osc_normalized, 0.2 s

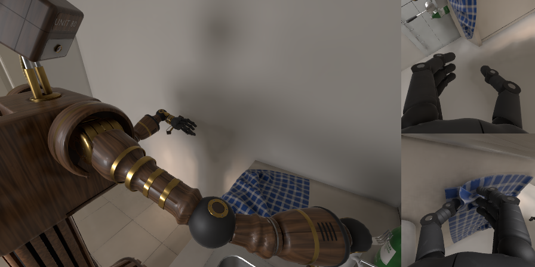R 359 -727 941, 21 48 -85, -28 87 42, 30, tips 0 -24 145, 23 24 146, 0 23 147, -23 24 147. L 665 -77 1062, 13 -95 -28, 48 30 -82, 49, tips 0 34 145, 23 -32 147, 0 -32 147, -23 -33 147. Camera -137 -731 1569, 72 53 -45, 59 -81 -2

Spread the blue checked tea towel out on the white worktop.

[-0.006, -0.005, -0.003, 0.000, 0.000, 0.000, 0.89, 0.000, 0.057, -0.020, 0.000, -0.036, -0.007, 0.000, -0.034, -0.007, 0.000, -0.034, -0.007, 0.000, 0.000, 0.000, 0.000, 0.000, 0.000, 0.22, 0.000, 0.000, 0.000, 0.000, 0.000, 0.000, 0.000, 0.000, 0.000, 0.000, 0.000, 0.000]
